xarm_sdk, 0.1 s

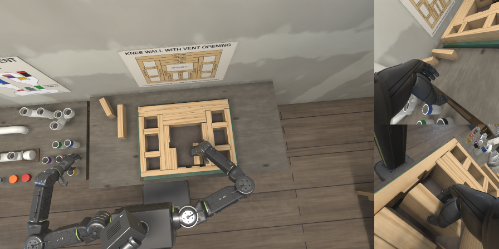R 375 -297 108, -2 -31 -95, -3 95 -31, 32, tips 12 17 104, 17 61 105, 3 61 105, -11 61 102, -24 59 92. L 384 421 249, 0 -1 -100, -88 48 0, 48, tips 13 -9 104, 18 -70 105, 3 -69 105, -10 -70 102, -23 -72 92. Base. Camera 304 -232 1460, 20 -1 -98, -10 -100 0
right.set_servo_cartesian([374.8, -297.0, 108.4, -162.2, -1.5, -178.6])
right.set_gripper_position(336)
right.move_thumb(12.1, 16.5, 104.4)
right.move_index(16.9, 61.0, 105.3)
right.move_middle(3.0, 60.9, 105.1)
right.move_ring(-11.0, 60.5, 101.9)
right.move_little(-23.9, 59.1, 91.8)
left.set_servo_cartesian([383.6, 420.8, 249.3, -180.0, -0.3, -118.7])
left.set_gripper_position(506)
left.move_thumb(12.7, -9.1, 104.2)
left.move_index(17.9, -70.0, 105.5)
left.move_middle(3.2, -69.3, 105.1)
left.move_ring(-10.3, -69.9, 102.3)
left.move_little(-22.6, -71.5, 91.9)
base.move(0.0, 0.0, 0.0)

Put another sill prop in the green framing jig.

right.set_servo_cartesian([373.4, -300.6, 83.0, -162.2, -1.3, -178.6])
right.set_gripper_position(182)
right.move_thumb(14.2, 53.6, 89.2)
right.move_index(16.8, 39.4, 98.4)
right.move_middle(3.5, 50.4, 101.9)
right.move_ring(-10.3, 55.2, 101.0)
right.move_little(-23.5, 55.9, 91.6)
left.set_servo_cartesian([383.2, 420.8, 249.4, -180.0, -0.4, -118.7])
left.set_gripper_position(510)
left.move_thumb(12.7, -9.2, 104.2)
left.move_index(17.4, -70.1, 105.4)
left.move_middle(3.2, -69.8, 105.1)
left.move_ring(-10.2, -70.6, 102.2)
